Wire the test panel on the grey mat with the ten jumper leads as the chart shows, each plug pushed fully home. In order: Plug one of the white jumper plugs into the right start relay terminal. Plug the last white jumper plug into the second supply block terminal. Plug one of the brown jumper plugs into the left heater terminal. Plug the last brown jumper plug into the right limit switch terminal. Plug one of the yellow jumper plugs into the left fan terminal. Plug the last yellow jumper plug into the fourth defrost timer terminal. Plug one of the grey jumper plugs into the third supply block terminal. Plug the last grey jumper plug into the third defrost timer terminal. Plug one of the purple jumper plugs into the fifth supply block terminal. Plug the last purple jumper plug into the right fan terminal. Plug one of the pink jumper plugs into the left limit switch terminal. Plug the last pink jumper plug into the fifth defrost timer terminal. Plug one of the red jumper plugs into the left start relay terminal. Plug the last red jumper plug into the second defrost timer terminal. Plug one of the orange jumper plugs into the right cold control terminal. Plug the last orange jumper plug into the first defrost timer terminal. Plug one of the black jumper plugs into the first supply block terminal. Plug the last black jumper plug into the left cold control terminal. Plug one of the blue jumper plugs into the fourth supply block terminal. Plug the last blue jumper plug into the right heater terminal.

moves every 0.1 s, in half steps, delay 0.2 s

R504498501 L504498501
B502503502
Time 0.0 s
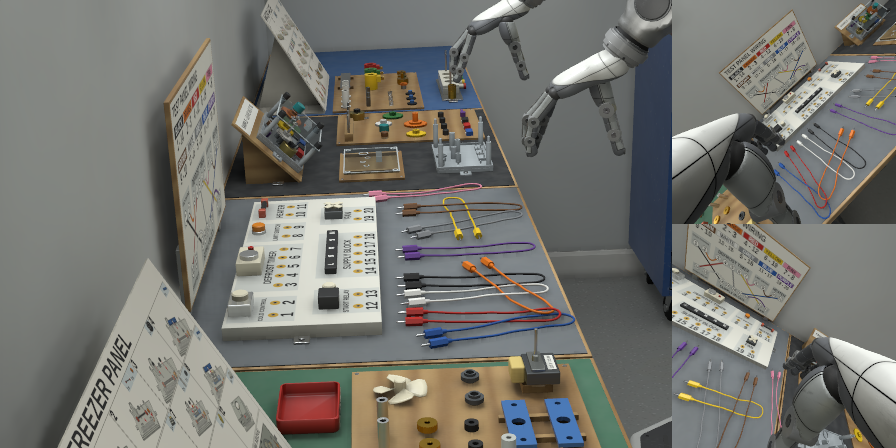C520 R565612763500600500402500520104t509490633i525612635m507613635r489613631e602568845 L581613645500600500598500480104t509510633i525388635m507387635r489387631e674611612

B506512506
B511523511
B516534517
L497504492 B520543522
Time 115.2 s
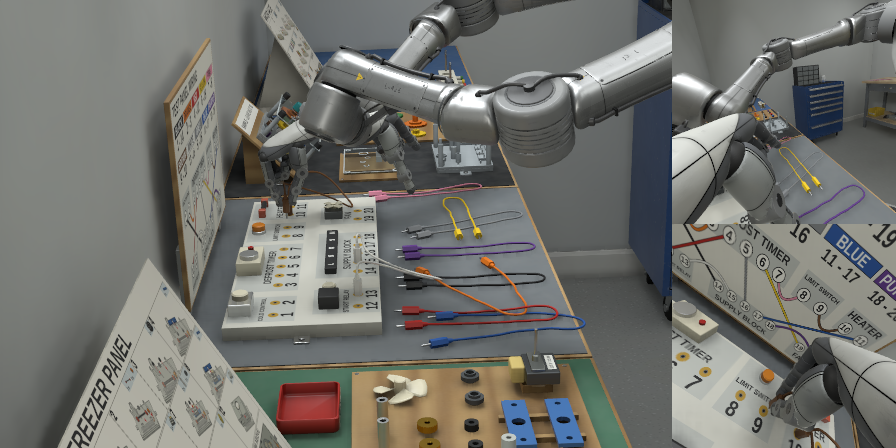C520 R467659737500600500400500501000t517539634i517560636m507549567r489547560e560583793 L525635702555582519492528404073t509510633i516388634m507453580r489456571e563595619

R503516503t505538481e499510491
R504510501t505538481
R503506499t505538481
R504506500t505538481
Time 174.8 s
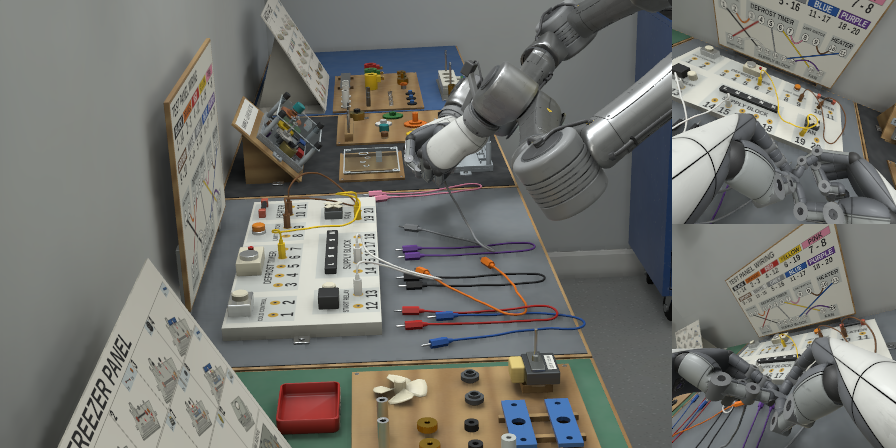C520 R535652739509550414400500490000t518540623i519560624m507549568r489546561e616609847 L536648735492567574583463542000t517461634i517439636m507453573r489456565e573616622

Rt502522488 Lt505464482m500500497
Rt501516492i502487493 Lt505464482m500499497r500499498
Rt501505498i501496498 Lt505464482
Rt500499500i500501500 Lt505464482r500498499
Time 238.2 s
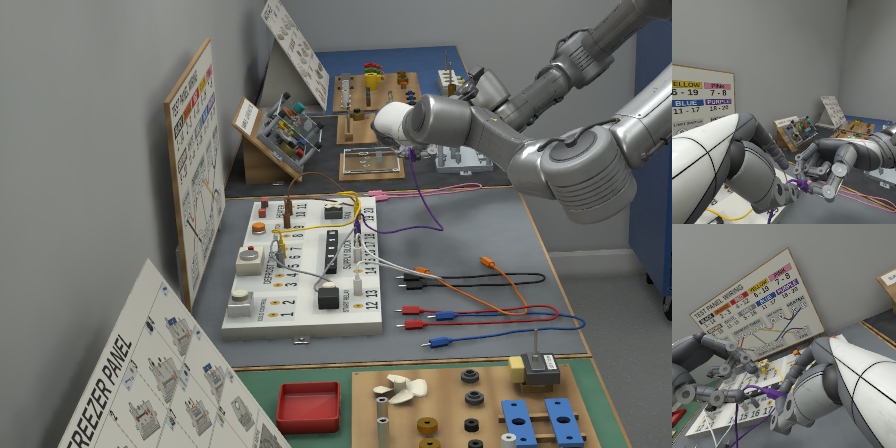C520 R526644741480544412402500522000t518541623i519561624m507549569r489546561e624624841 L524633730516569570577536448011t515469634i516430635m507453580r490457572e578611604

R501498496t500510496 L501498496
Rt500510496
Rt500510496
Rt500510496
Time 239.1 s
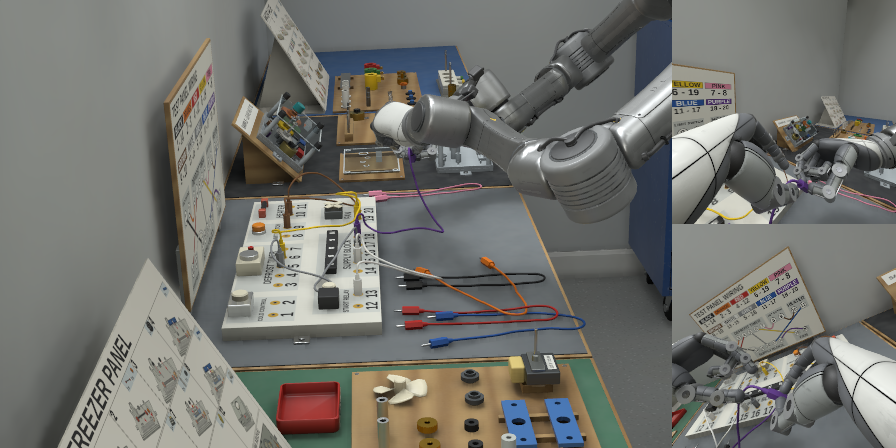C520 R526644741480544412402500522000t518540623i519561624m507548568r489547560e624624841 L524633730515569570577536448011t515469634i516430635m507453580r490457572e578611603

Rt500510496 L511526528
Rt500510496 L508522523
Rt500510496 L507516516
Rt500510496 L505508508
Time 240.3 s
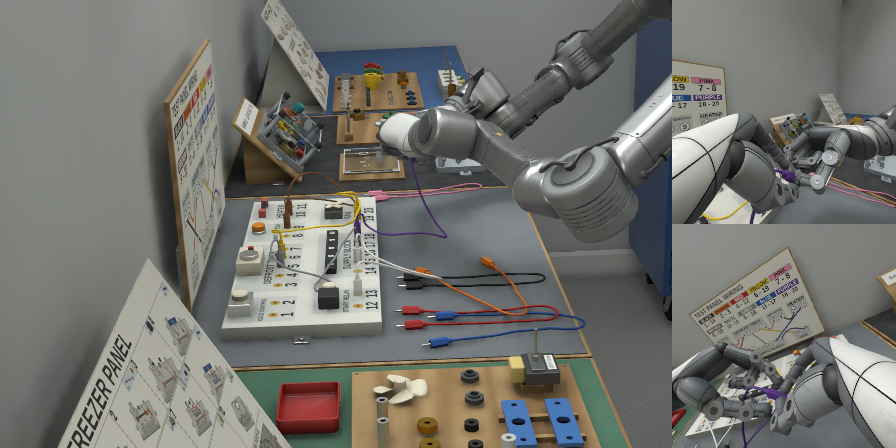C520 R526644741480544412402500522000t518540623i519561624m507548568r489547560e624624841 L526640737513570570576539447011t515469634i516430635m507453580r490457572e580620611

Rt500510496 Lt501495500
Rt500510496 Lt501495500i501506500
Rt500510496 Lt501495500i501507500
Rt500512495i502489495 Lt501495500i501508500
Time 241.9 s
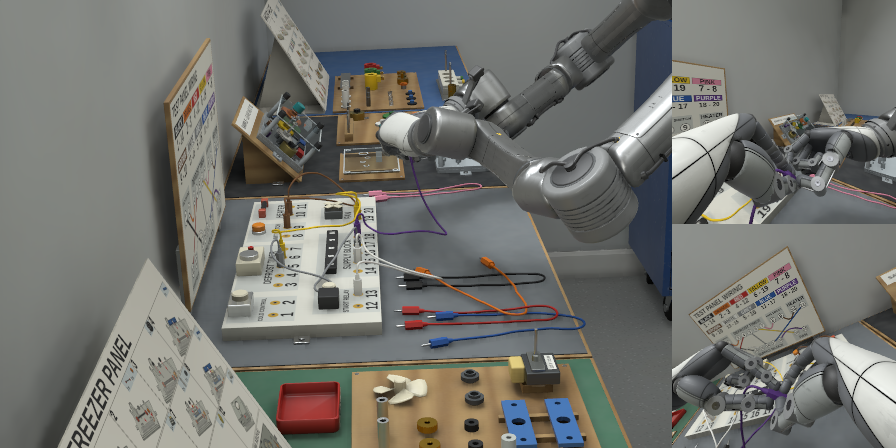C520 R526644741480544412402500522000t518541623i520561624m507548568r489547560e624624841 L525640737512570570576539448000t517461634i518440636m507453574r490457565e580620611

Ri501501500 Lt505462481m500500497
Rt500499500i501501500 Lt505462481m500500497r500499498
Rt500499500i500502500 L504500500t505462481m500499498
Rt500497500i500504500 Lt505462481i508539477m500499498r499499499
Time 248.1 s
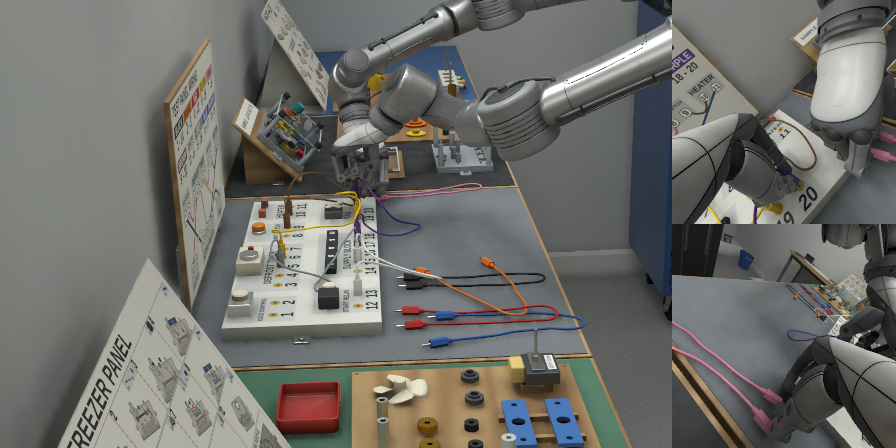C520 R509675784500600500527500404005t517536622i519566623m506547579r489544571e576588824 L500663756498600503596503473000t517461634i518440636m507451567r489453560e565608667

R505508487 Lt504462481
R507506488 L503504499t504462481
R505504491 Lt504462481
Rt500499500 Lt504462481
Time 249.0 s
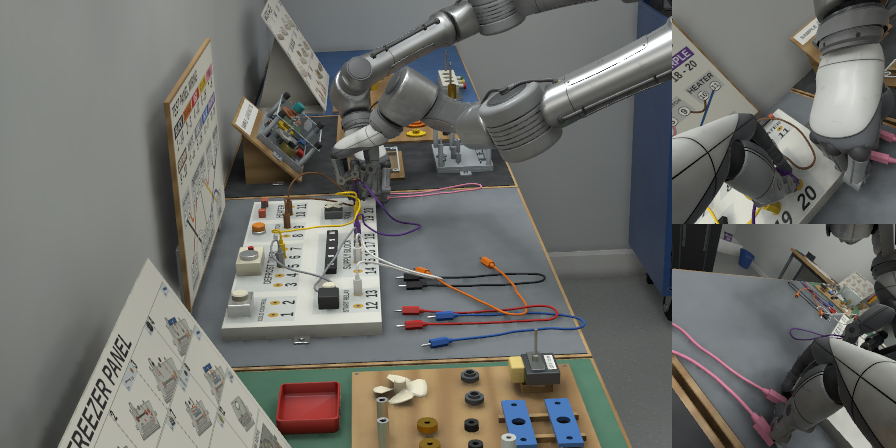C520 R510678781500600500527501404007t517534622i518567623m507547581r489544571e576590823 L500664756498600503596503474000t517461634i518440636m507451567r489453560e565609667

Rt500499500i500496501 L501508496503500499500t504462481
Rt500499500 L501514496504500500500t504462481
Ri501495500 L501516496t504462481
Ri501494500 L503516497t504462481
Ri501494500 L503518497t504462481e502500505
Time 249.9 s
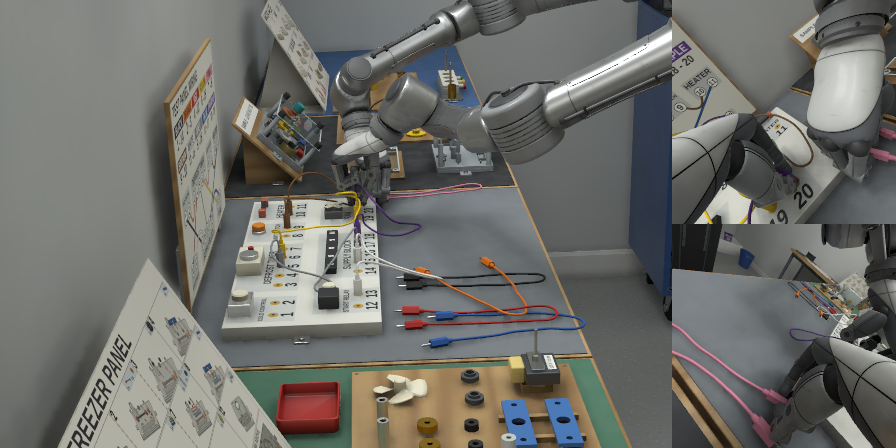C520 R510678781500600500527500404003t517533622i519558625m507547580r489544571e576590823 L500667756498600505596504473000t517461634i518440636m507451567r489453560e566610667

Rt500506498 Lt504462481
Rm500500498 Lt504462481
Ri500497499 Lt504462481
Rr500500499 L501510496t502472489i505529486
R503494499 L501504496t500492498i501509497
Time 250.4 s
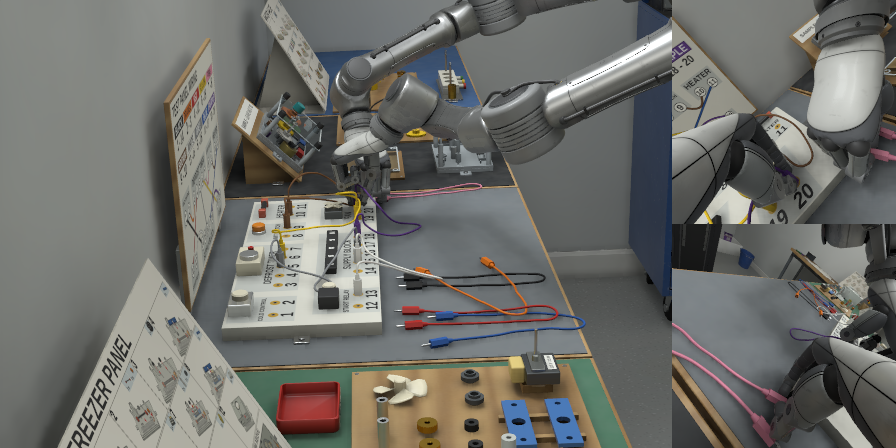C520 R510678781500600500527500404001t517535622i520557623m507547577r489544568e576590822 L500667756498600505596504473000t517461634i518440636m507451567r489453560e566610667

R503486499 L501498496t500501500i500499500
R500478500501504498500 L503498497
R501470498501510498500t500506499i501495498m500500499e498482506 L503496497
R501474496500526494500e501480509 L503494497t500500499i500499500
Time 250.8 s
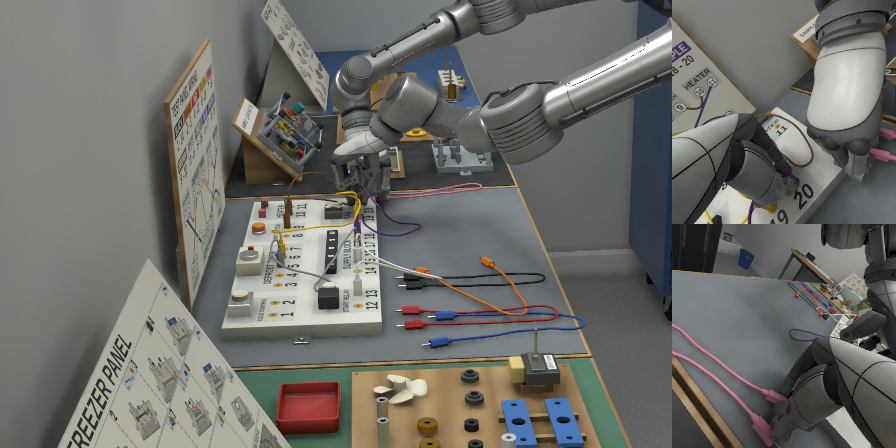C520 R510677781500600500527500404001t517535622i519558624m507547577r489544567e576589823 L500667756498600505596503473002t516463635i517439637m507451567r489453560e566609666

R503480499500540489500t500507498i501493497m500500498r500501499 L503490497t500502499i500497499
R501484498501548487500t500509497i501492496m500500497r500501498 L503480499t499505500i499492499m500500502r500502504
R500484500499550485500t501510497i502491496r500501497 L503468499t499507500i499491499m500501508r501503507
R500482500497550486500t501511496i502491495 L503454497t500504500i499494500m500501505r501503507
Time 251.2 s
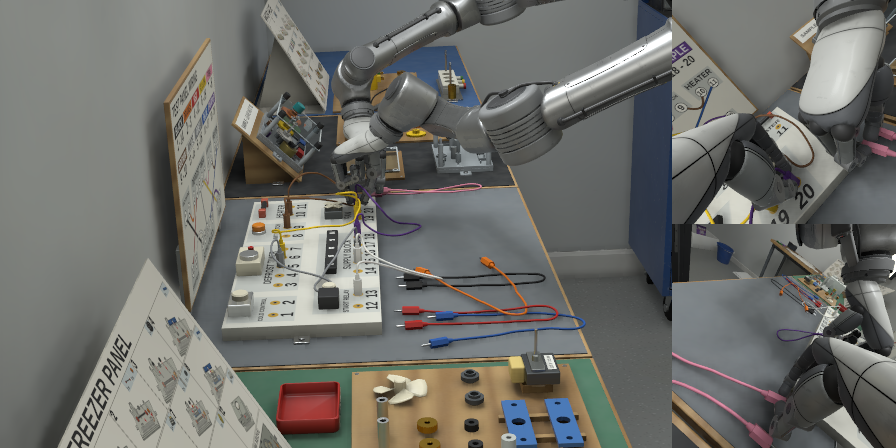C520 R510672781505600500509500400000t517536622i519557624m507547575r489544567e577585827 L500666756498600505596503474004t516465634i518437636m507451567r489453560e566609666

R499482502497552486500t501511496i502490495m500500499e512482518 L503446497t500499500i499499500m500503505r500501506
R501482503495552485500t501512496i502489494e512482518 L503454499504502501500t500498500m500502504r500500504
R501482503492550486500t501512495i502488493e514484518 L503468497508504501500m500501504r500500503
R499482502492550486500t501513495e511480515 L503474497514506503500
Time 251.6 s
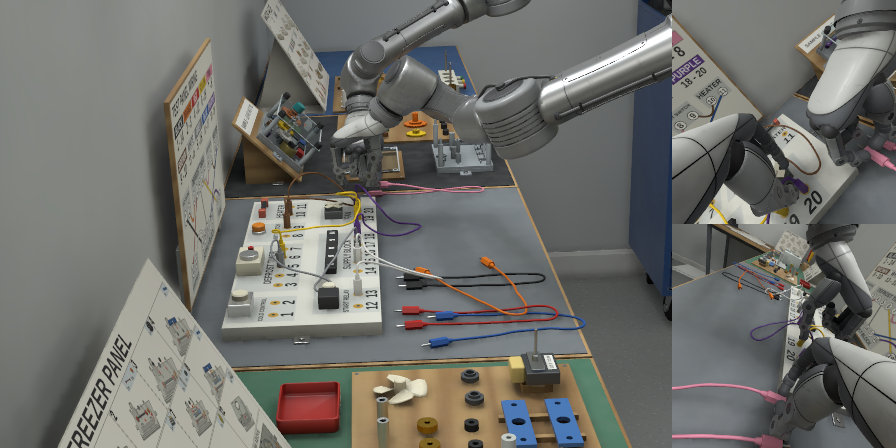C520 R510669781516599495471500404000t517536622i520557624m507547573r489545564e581581832 L500657756498600505596504474013t515470634i517429636m507453574r489456568e564606664

R499480502491550486500t501514495i498488493m500501499r500500499 L504472500518510505500m500499502
R501480503488550487500t501515494i496488493 L506468500521512506500m500499502
R502480505485550488500t502516493i496487492 L507462503525512507500
R500478504483548489500 L507460503528512506500m500499502
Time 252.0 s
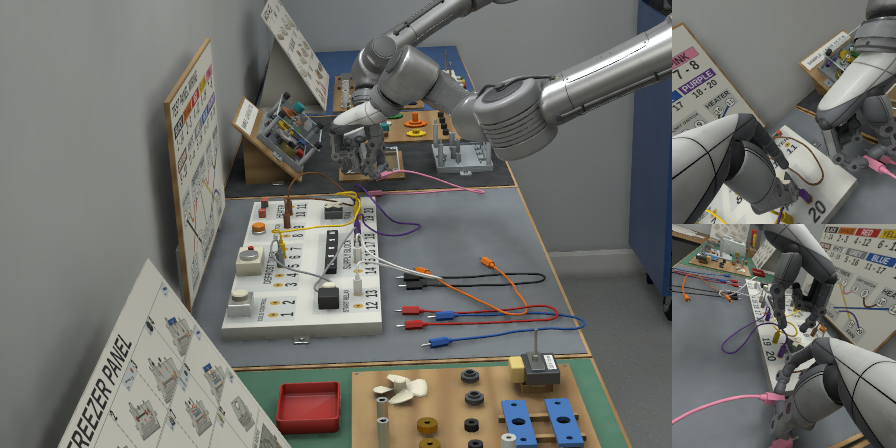C520 R509666781523596484441500419000t517536623i526556624m507547572r489545564e584575837 L500652756496599513595508471010t515469634i516430636m507455578r489456571e563606659

R500476504481548488500t502517493i500485491m500500499r500501499e514478514 L509460505530512505500e505514465
R500476506480548490500t503518492i501484490 L507460509533512504500
R502476507478546491500 L506460511532510501500
R502474507473544492500t503519492i502483489m500500499r500500499 L509460516532510501500
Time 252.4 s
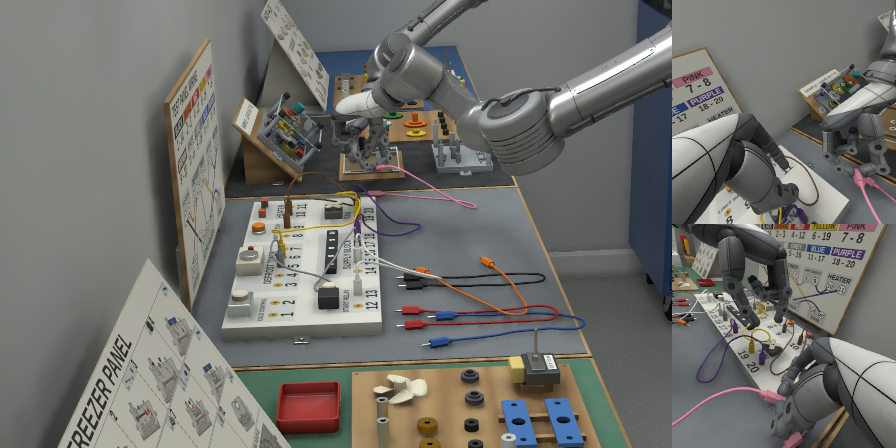C520 R509661782522590462413500450000t517536622i521557624m507548571r489545563e589570841 L501643759493594534591520464011t515469634i516430636m507453580r489456571e564609650

R501470509471544493500t503520491m500500498 L511464521532510501500
R499468508466540493500t503521491i503482488 L510472523530508499500
R497466507461534496500t503522490i503481487r500501499 L507482526529506498500
R492464510456524498500 L507494526524506499500
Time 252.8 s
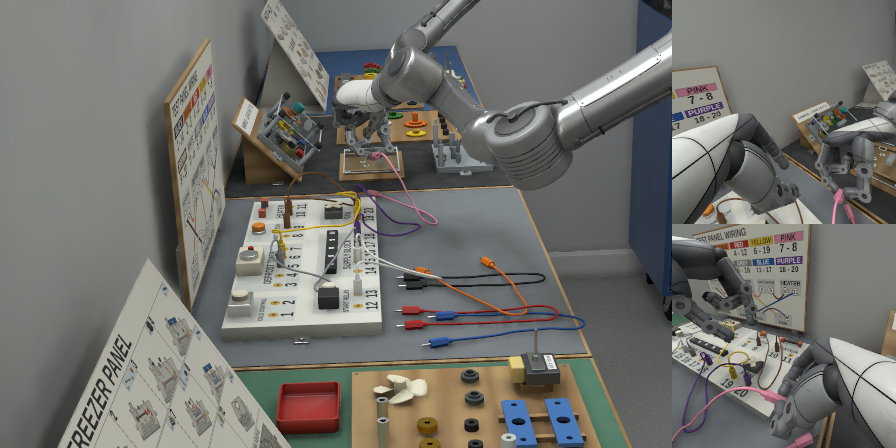C520 R508655783510579439401500483000t517536622i520557624m507548570r489546562e595565846 L502634763495583555588530463011t515469634i516430636m507453580r489456571e566613647

R488464508454514502500 L505504526520504499500
R489474502461502502500e533610502 L503510520513502499500
R491484496470494501500e521604489 L501510513509502499500
R496494494e507566488 L503506503
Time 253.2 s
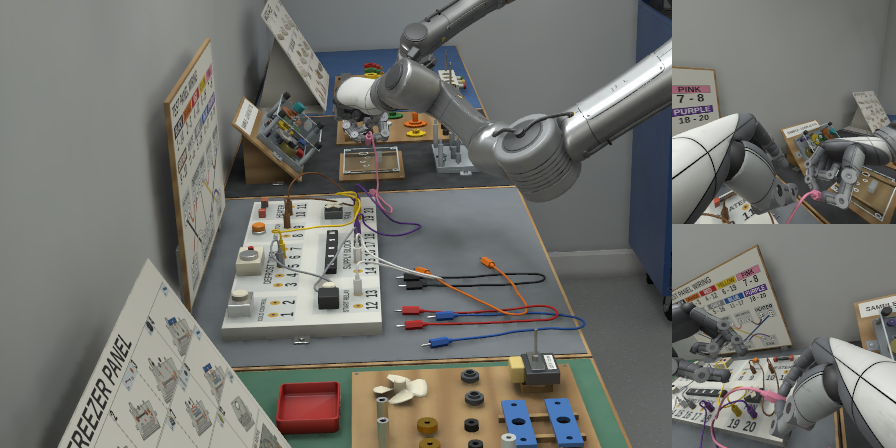C520 R505646784498556417400500502000t517537622i520557624m507548569r489547561e605578851 L504632770499572569587535464011t515469634i516430636m507453580r489456571e570619650

R500498496493498502500e499528491
hold
L503496499
hold
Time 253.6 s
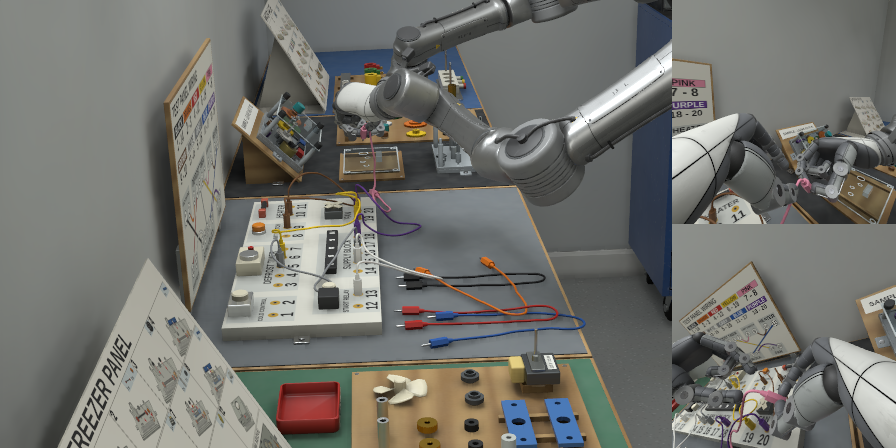C520 R504644784500544410400500500000t517536622i520557624m507548569r489547561e608591850 L504634772500570572586536465011t515469634i516430636m507453580r489456571e571621652

hold
hold
hold
hold
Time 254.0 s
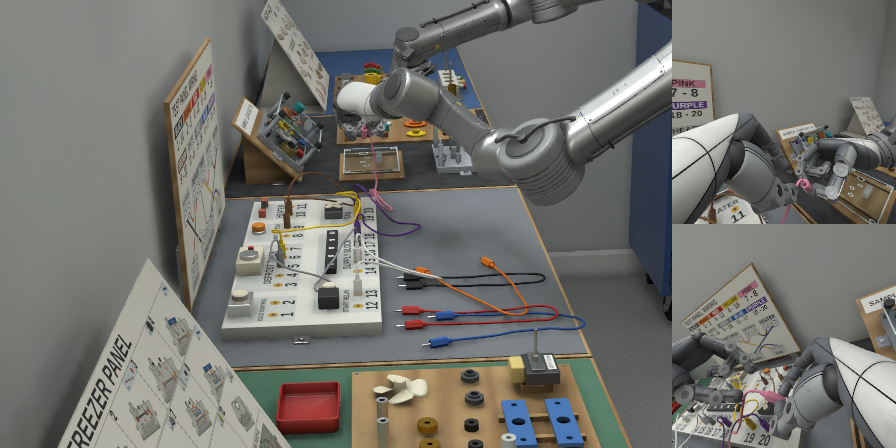C520 R504644784500543410400500499000t517536622i520557624m507548569r489547561e608591850 L504633772500570572587536465011t515469634i516430636m507453580r489456571e571621652

hold
hold
L504500501497498501500
L514504520483490506500
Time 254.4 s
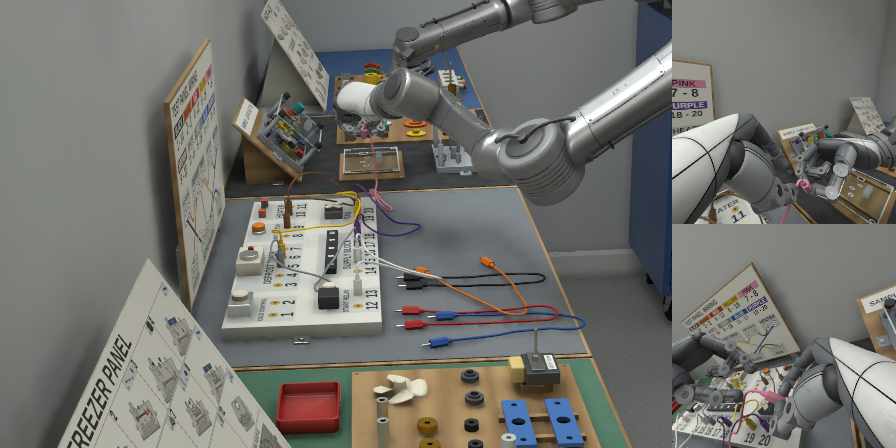C520 R504644784501543410400500499000t517536622i520557624m507548569r489547561e608591850 L504633772500570572587536465011t515469634i516430636m507453580r489456571e571621652

L520508538470482512500
L517516539477486510500e505498560
Rt503522490i503482488m500501499r500500499 L506522528e506500541
L499522515e506502528
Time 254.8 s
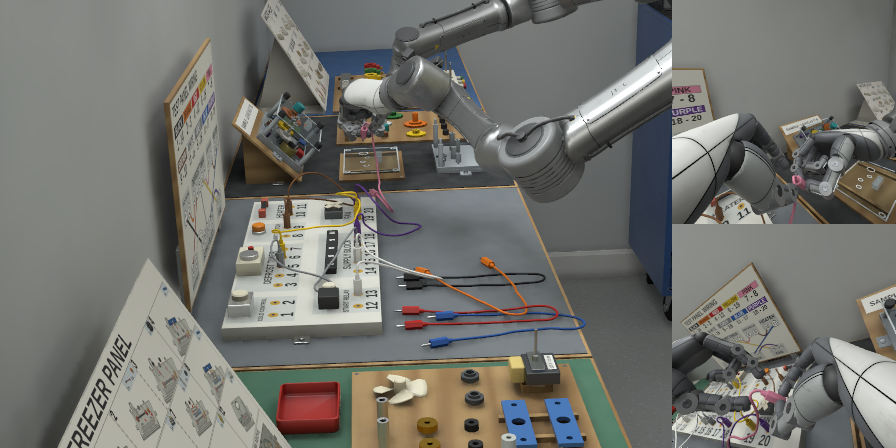C520 R504644784501543410400500499000t517536622i520557624m507548569r489547561e608591850 L506635777491579561587536467012t515469634i516430636m507453580r489456571e572622659

L499514508t500499500
L502506505
hold
Lt500499500
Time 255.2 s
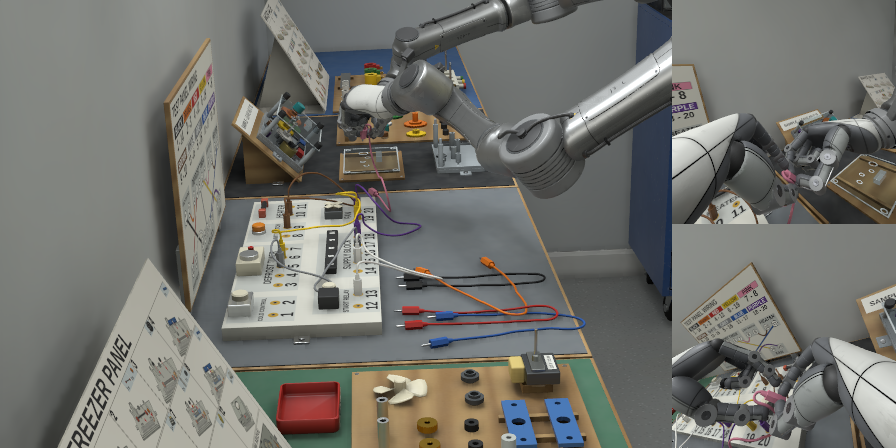C520 R503644784501543410400500499000t517537622i520557624m507549568r489547560e608591850 L505640781490580560588536467011t515469634i516430636m507453580r489456571e573622664

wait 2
Lt500499500
Lt500497500i500504500
Lt501495500i501505500
Lt501495500i501506500
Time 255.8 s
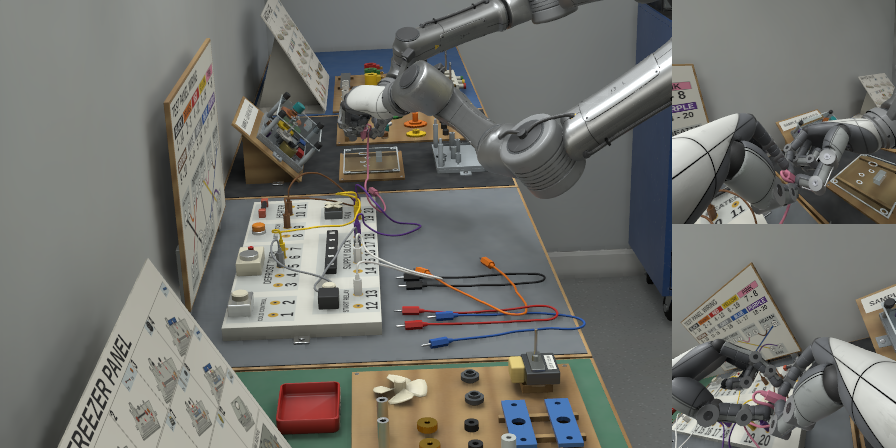C520 R504644784501543410400500499000t517537622i520557624m507549568r489547560e608591850 L505640781490580560588536467011t515469634i516430636m507453580r489456571e574623665

R503496497 Lt501495500i501507500
Lt501494500i501507500
Lt501494500i501509499
Lt500498499i501510498
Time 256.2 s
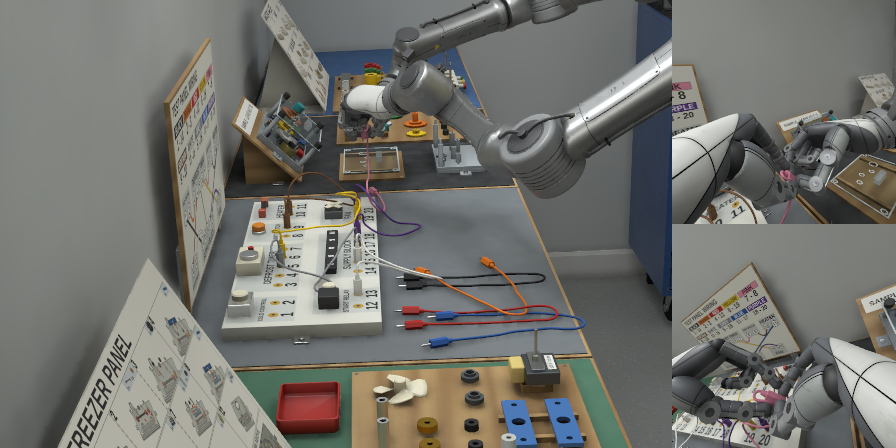C520 R504644784501543410400500499000t517537622i520557624m507549568r489547560e608591850 L505640781490580560588536468006t516466635i517433637m507453580r489456571e574623664

R501496496502500501500 Li501511498
Lt501493498i501507498
Lt502480495i503517494m500500498r500500498
Lt504468488i506529486m500500496r500500497
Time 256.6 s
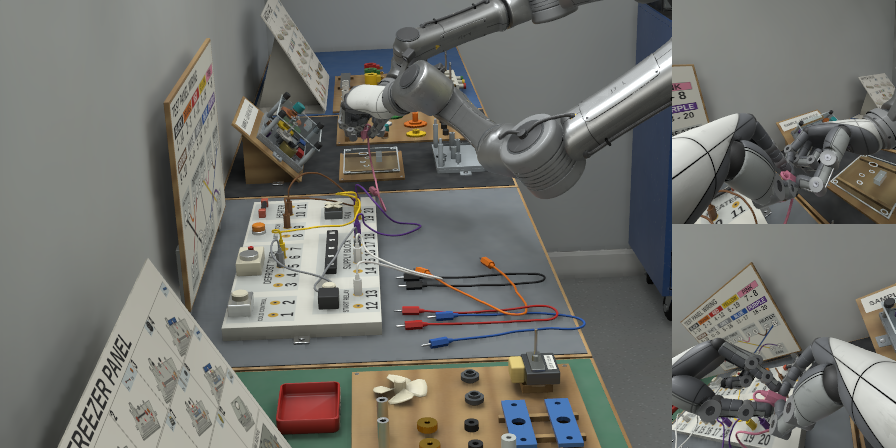C520 R504644784501543410400500499000t517537622i520557624m507549568r489547560e608591850 L505640781490579560587536468005t516466635i517438637m507453580r489456571e574623664

Lt505459480i508540477r500500497
Lt505460480m500500497r500500497
Lt505461481m500500497r500500497
Lt505462481m500500497r500500497
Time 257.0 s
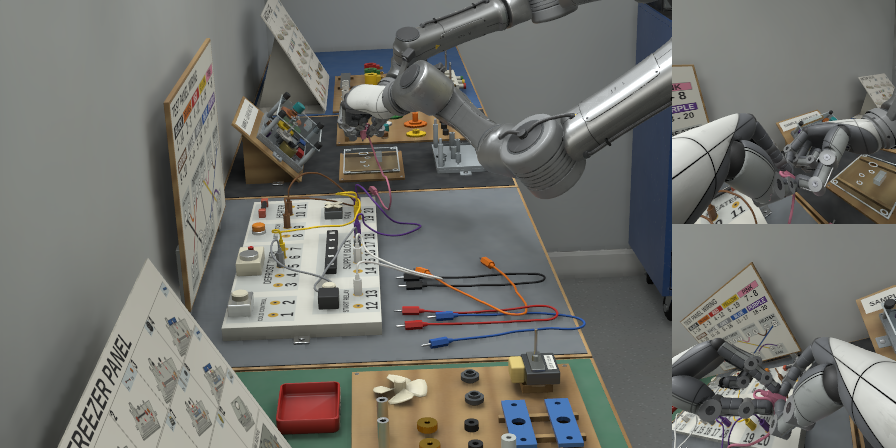C520 R504644784500544410400500500000t517537622i520557624m507549568r489547560e608591850 L505640781490579560587536468000t517462634i517439636m507453577r489456568e574623664

Lt505462481m500500497r500499497
Lt505461481m500500497r500499497
Lt505461481m500500497r500499497
Lt505461481m500500497
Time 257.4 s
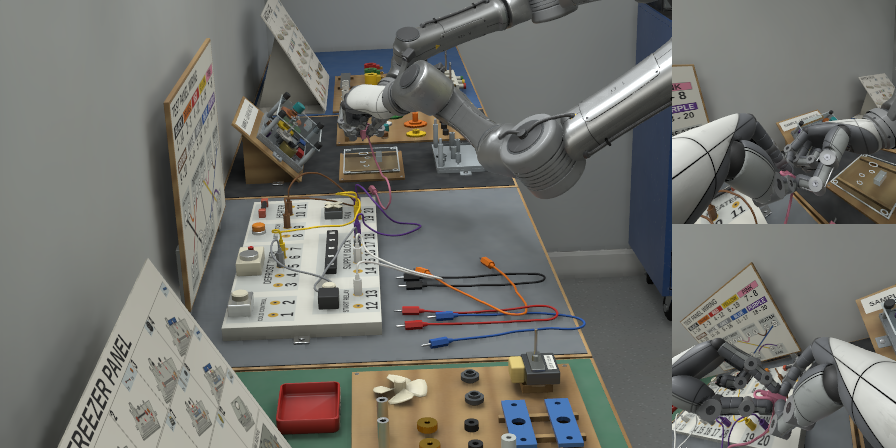C520 R504644784500544410400500500000t517537622i520557624m507549568r489547560e608591850 L505640781489579560588536468000t517461634i517439636m507453573r489456564e574623664

Lt505461481m500500497r500499498
Lt505461481m500499498
Rt503519492i502484491 Lt505461481m500499498r500499499
Rt501508497i501493497 Lt505461481m500499499
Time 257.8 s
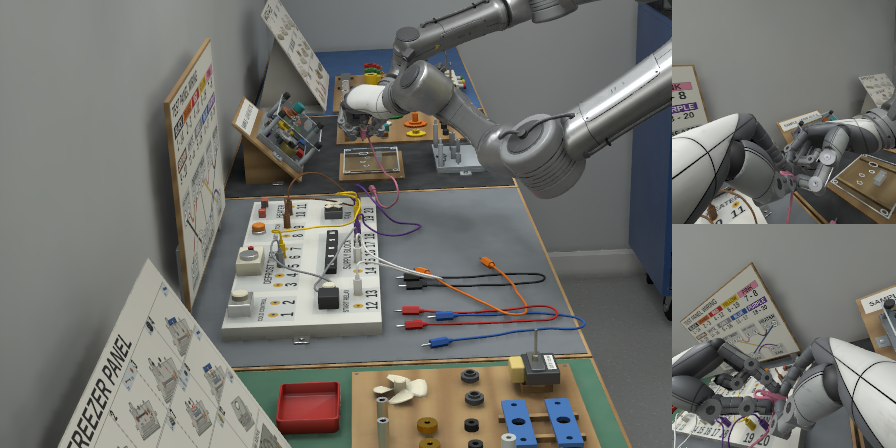C520 R504644784500544410400500500000t517537622i520557624m507549568r489547560e608591850 L505640781489579560588536468000t517461634i517439636m507453569r489455561e574623664

Rt500499500i499500500 Lt505461481
Ri500501500 Lt505461481
Rt500499500 Lt505461480i508540477
Rt500499500i501501500 Lt505461481
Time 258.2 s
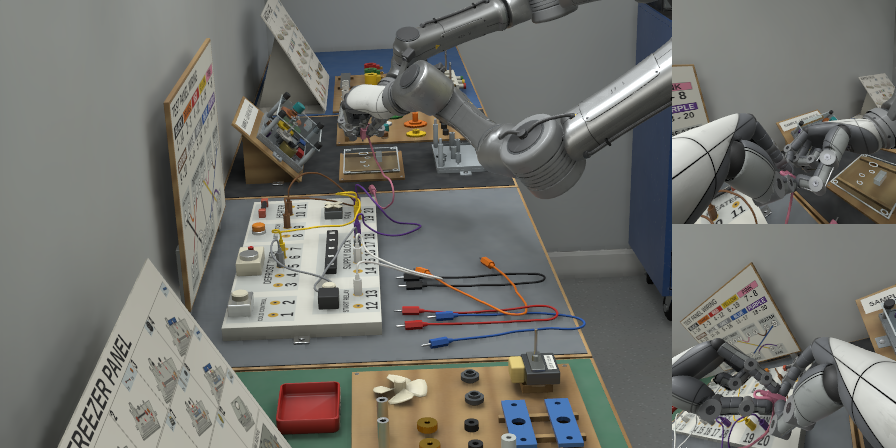C520 R504644784500544410400500500001t517536623i520557624m507549568r489547560e608591850 L505640781489579560588536468000t517461634i517439636m507451568r489454560e574623664

Rt500497500i500502500 Lt505461481
Rt499494500i499508499m500499502r500499502 Lt505461481
Rt499492500i498515499m500498507r500498506 Lt505461480
Rt499495500i497515499m500498508r500497507 Lt505461480
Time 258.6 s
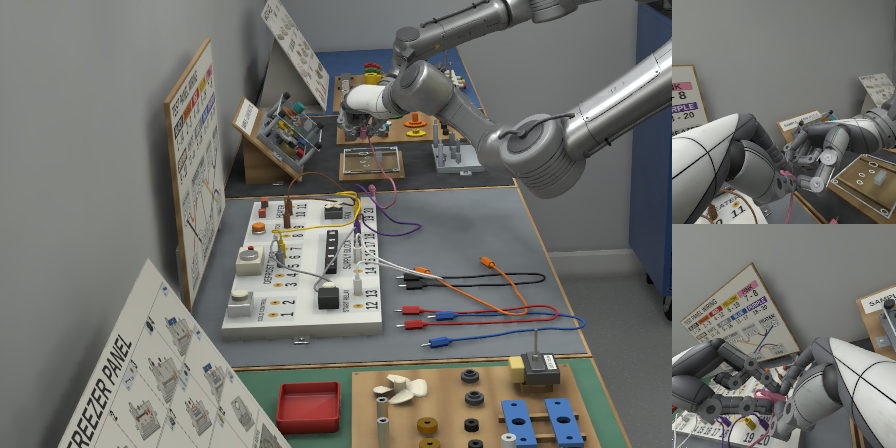C520 R504644784500544410400500500003t517535623i520559624m507549568r489547560e608591850 L505640781490580560588536468000t517461634i517439637m507451568r489454560e574623664

Rt500498500i498507500m500499508r500498507 Lt505461481
Rt500501500i499499500r500499505 Lt505461481
Rt500502500m499500503 Lt505461480
Rt500502500i500497500r500500502 Lt505461480
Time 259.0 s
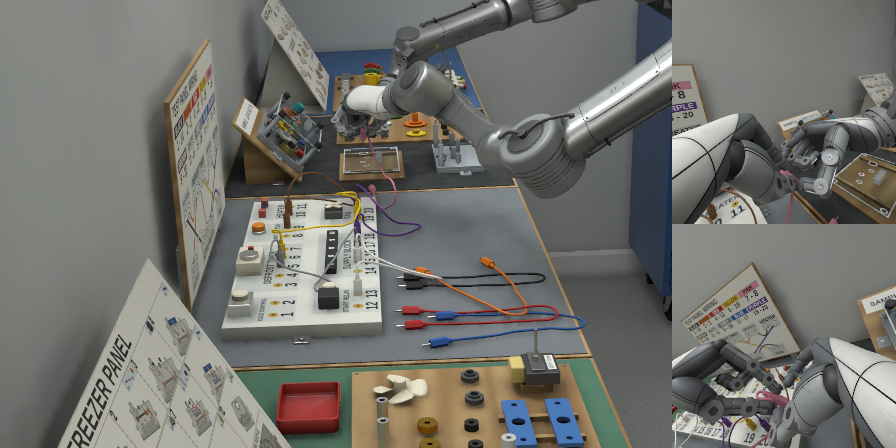C520 R504644784500544410400500499016t516528623i517574623m507547577r489543568e608590850 L505640781490580560588536467000t517461634i517439636m507451568r489454560e574623665

R503498499 Lt505461480
R502496505i500499500m500501501 L503496497t505461480
R503494514t500501500e503512499 L502492494t505461480
R502488533e513522501 L498482484496500500500t505461480
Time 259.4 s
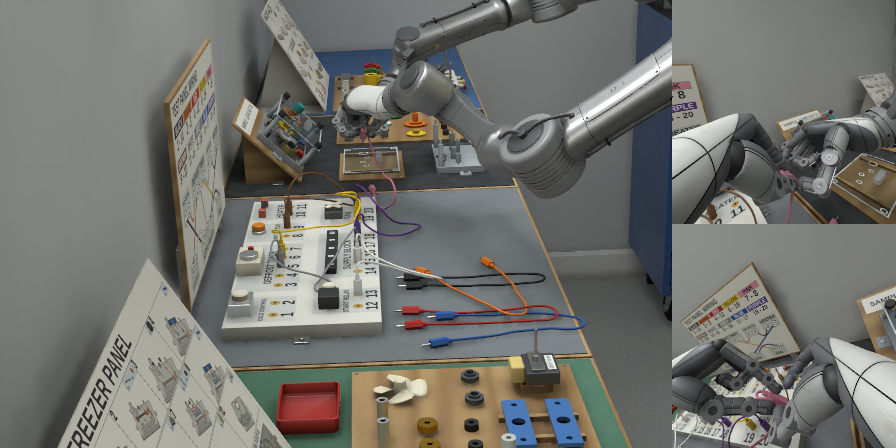C520 R504644784500544410400500499013t516530623i518571624m506546579r489543571e608591850 L505640781490580560588536467000t517461634i517439636m507451568r489454560e574623665

R501484552e517528500 L493470474492498499500t505461480
R501478548e513516501 L477466455485498499500t505461480
R502472533 L457472432477496498500t505461480
R501464520 L444482416474494496500t505461480
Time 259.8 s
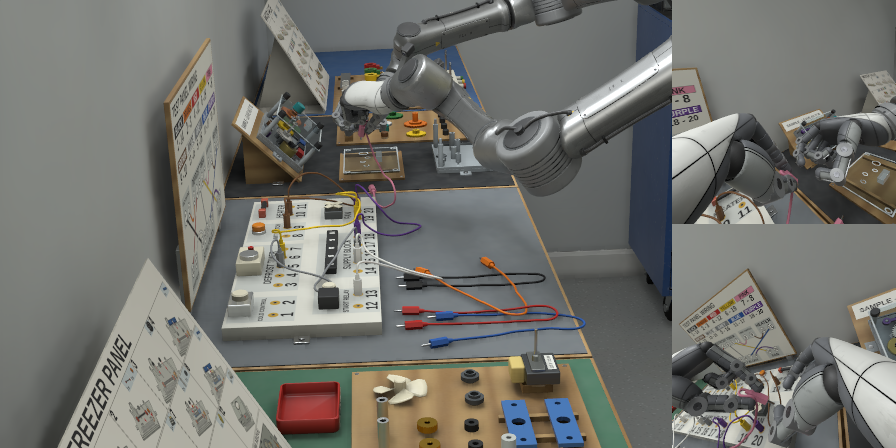C520 R504642792500544410400500500012t516531623i518571624m507547580r489543571e611593851 L504637778489581557588535467000t517461634i517439636m507451568r489454560e571620662

R502456516 L438494410472494496500t505462481
R504456512 L436504409471494493500t505462481
R504460506 L438512412471492493500t505462481e472440483
R503466503 L438520416471490493500t505462481
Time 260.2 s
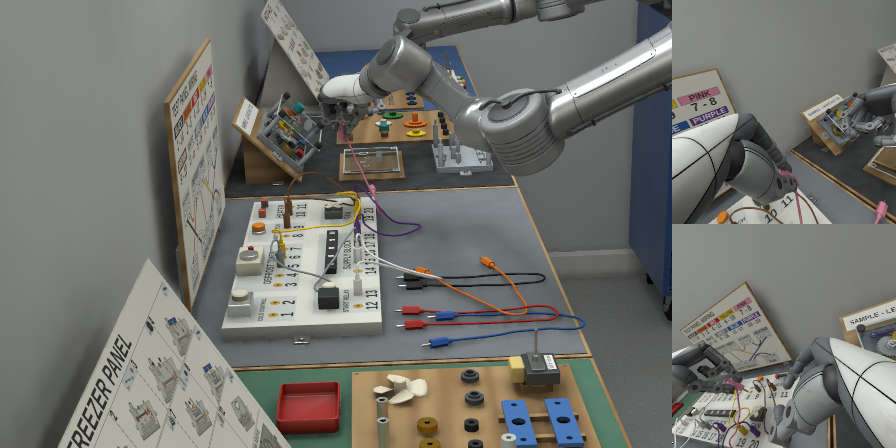C520 R503637797500544410400500500012t516531623i518571624m507547580r489543571e613590853 L494634763489589544590528465000t517460634i517439637m507451568r489454560e564608653

R501472503 L437528418471490493500t505462481
R501476503 L441542419471490491500t505462481
R502480501 L443552425471488491500t505462481
R504488500 L455560440475488493500t505462481
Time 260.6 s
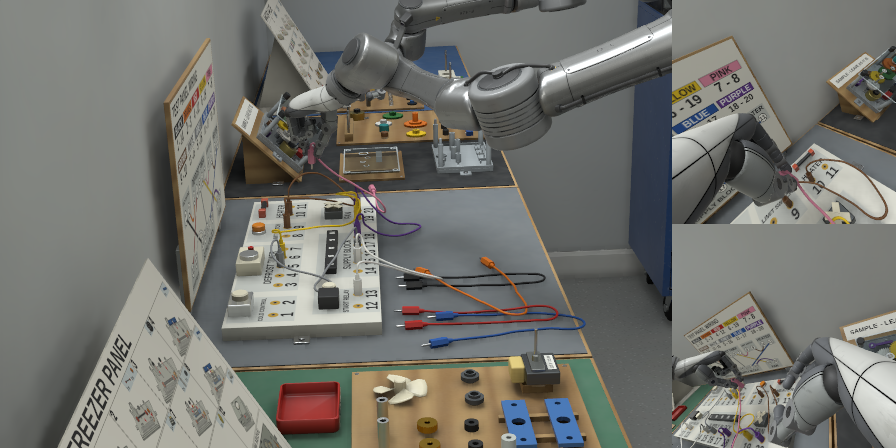C520 R504629799500544410400500500012t516531623i518571624m507547580r489543571e614586854 L480639744493597523593515466000t517460634i517439636m507451568r489454560e559598650

R504498500 L469564458479492494500t505462481
L484554475486496497500t505462481
L496540488t505462481
L502526494t505462481
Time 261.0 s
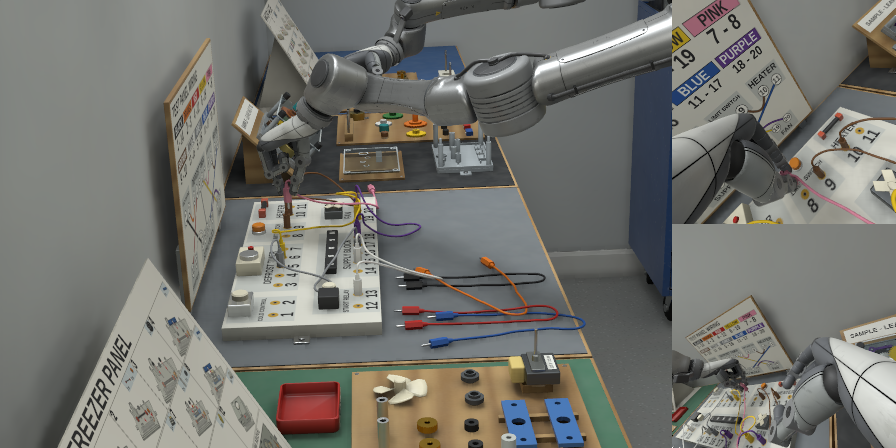C520 R504626800500544410400500500012t516531623i518571624m507547580r489543571e614585855 L468653728500600502596500472000t517460634i517439636m507451568r489454560e559596659

Lt505462481
Lt505462481
Lt505462481
Lt505462481
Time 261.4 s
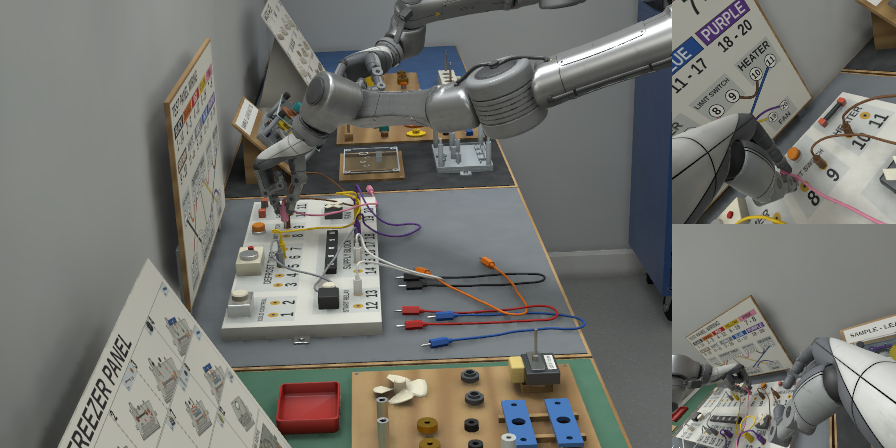C520 R504627800500544410400500500012t516531623i518571624m507547580r489543571e614585855 L467659726500600499596499473000t517460634i517439636m507451568r489454560e560598662

Lt505462481
Lt505462481
L505496498t505462481
Lt505462481
Lt505462481
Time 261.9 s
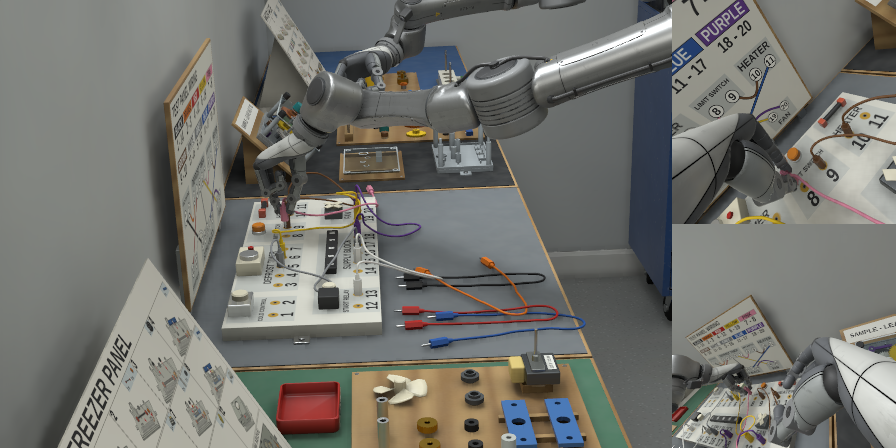C520 R504627800500544410400500499012t516531623i518571624m507547580r489543571e614585855 L467659726500600499596500473000t517460634i517439636m507451568r489454560e560598662

L505498498t505462481
Lt505462481
Lt505462481
Lt505462481
Lt505462481
Lt505462481
Lt505462481
Lt505462481
Lt505462481
Lt505462481
Lt505462481
Lt505462481
Lt505462481
Lt505462481
Lt505462481
Lt505462481
Lt505462481
Lt505462481
Lt505462481
Lt505462481
Lt505462481
Lt505462481
Lt505462481
Lt505462481
Lt505462481
Lt505462481
Lt505462481
Lt505462481
Lt505462481
Lt505462481
Lt505462481
Lt505462481
Lt505462481
Lt505462481
Lt505462481
Lt505462481
Lt505462481
Lt505462481
Lt505462481
Lt505462481
Lt505462481
Lt505462481
Lt505462481
Lt505462481
Lt505462481
Lt505462481
Lt505462481
Lt505462481
Lt505462481
Lt505462481
Lt505462481
Lt505462481
Lt505462481
Lt505462481
Lt505462481
Lt505462481
Lt505462481
Lt505462481
Lt505462481
Lt505462481
Lt505462481
Lt505462481
Lt505462481
Lt505462481
Lt505462481
Lt505462481
Lt505462481
Lt505462481
Lt505462481
Lt505462481
Lt505462481
Lt505462481
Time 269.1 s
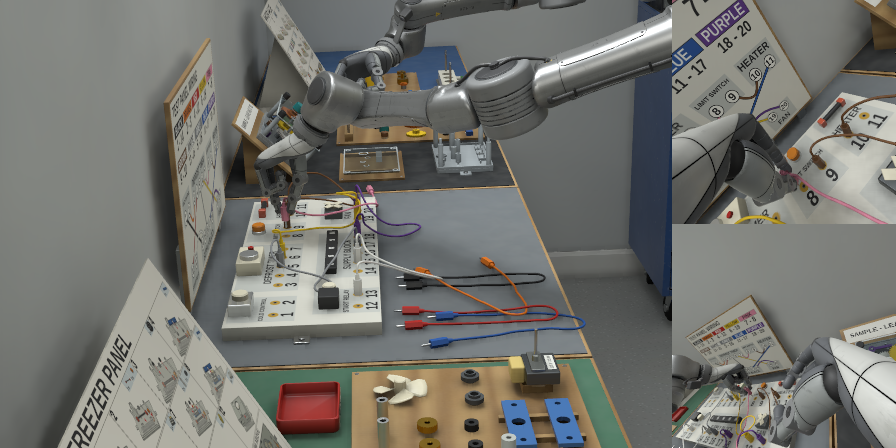C520 R504627800500544410400500499012t516531623i518571624m507547580r489543571e614585855 L467659726500600499596500473000t517460634i517439637m507451568r489454560e560598662

Lt505462481
Lt505462481
Lt505462481
Lt505462481
Lt505462481
Lt505462481
Lt505462481
Lt505462481
Lt505462481
Lt505462481
Lt505462481
Lt505462481
Lt505462481
Lt505462481
Lt505462481
Lt505462481
Lt505462481
Lt505462481
Lt505462481
Lt505462481
Lt505462481
Lt505462481
Lt505462481
Lt505462481
Lt505462481
Lt505462481
Lt505462481
Lt505462481
Lt505462481
Lt505462481
Lt505462481
Lt505462481
Lt505462481
Lt505462481
Lt505462481
Lt505462481
Lt505462481
Lt505462481
Lt505462481
Lt505462481
Lt505462481
Lt505462481
Lt505462481
Lt505462481
Lt505462481
Lt505462481
Lt505462481
Lt505462481
Lt505462481
Lt505462481
Lt505462481
Lt505462481
Lt505462481
L503504497503498503500t505462481
L503514497505498504500t505462481
L503518497505500504500t505462481
L503512497t505462481
L505508498t505462481
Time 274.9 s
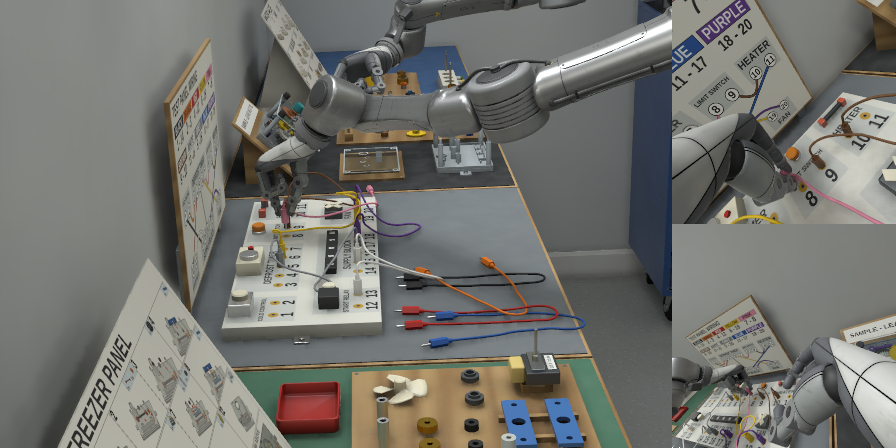C520 R504627800500544410400500499012t516531623i518571624m507547580r489543571e614585855 L467661726499600501596502474000t517460634i517439637m507451568r489454560e560600661

L505508498t505462481
L503506497t505462481
L503506497t505462481
Lt505462481
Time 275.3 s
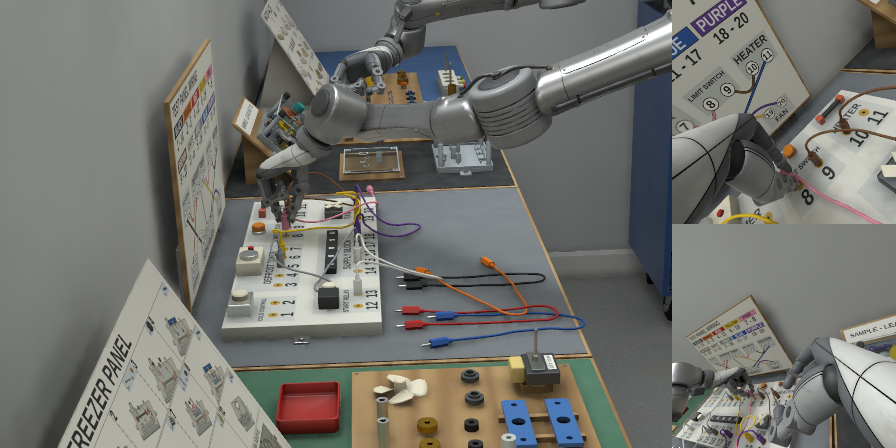C520 R504627800500544410400500499012t516531623i518571624m507547580r489543571e614585855 L467664727498600502596503474000t517460634i517439637m507451568r489454560e561602661

Lt505462481
Lt505462481
Lt505462481
Lt505462481
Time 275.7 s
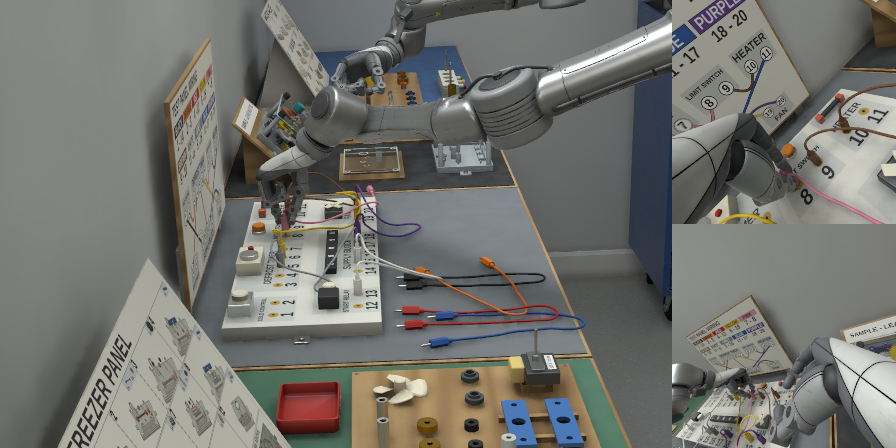C520 R504627800500544410400500499012t516531623i518571624m507547580r489543571e614585855 L467664727497600502596503474000t517460634i517439637m507451568r489454560e561602661

L505506498t505462481
L505510498t505462481
L503514497t505462481
L503514497t505462481
L504516495t505462481e502500516
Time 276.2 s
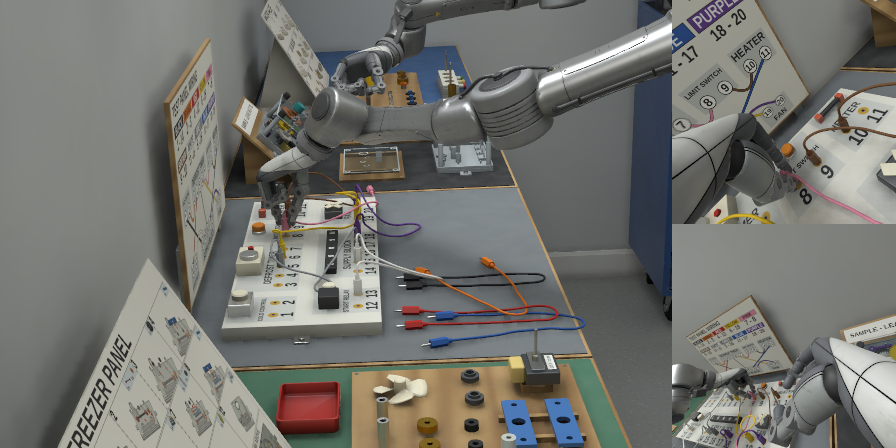C520 R504627800500544410400500499012t516531623i518571624m507547580r489543571e614586854 L467665727497600502596503474000t517460634i517439637m507451568r489454560e562602662

L504520495t505462481
Lt505462481
Lt505462481
L503510497t505462481
